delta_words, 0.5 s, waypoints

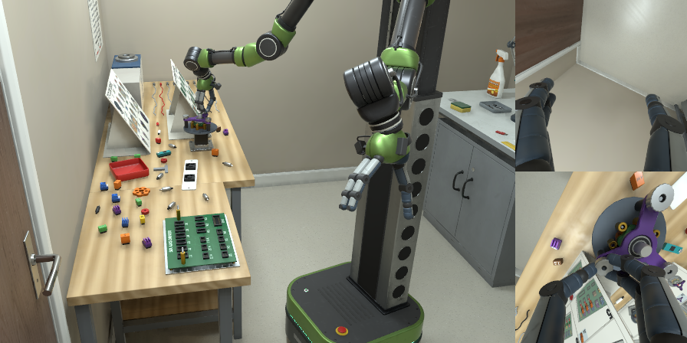R -217 704 2079, -3 100 -6, -59 -7 -80, 9, tips 0 -12 144, 12 16 146, -12 11 145. L 233 472 827, -15 88 -46, 87 33 35, 126, tips 0 75 145, 12 -74 147, -12 -74 147. Base. Camera 1654, 0 43 90, 100 -1 0

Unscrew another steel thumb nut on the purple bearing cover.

R left 2 down 2 near 3 ccw 29 close 9t500512495i500490496m500494497 L down 1 near 1 tipaway 0 B500500500
